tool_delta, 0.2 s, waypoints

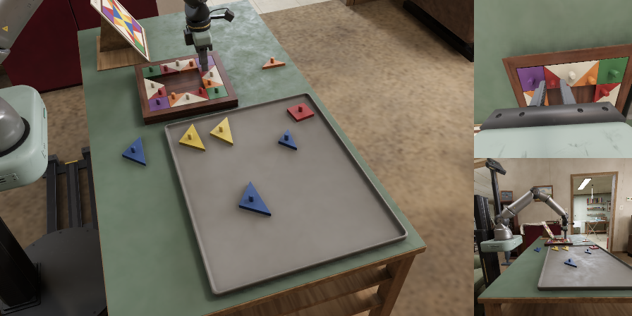R -134 749 1145, 0 100 0, 24 0 -97, 28. Base. Camera 800, -3 71 70, 100 5 0

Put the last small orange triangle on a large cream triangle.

R503500483 B500500500
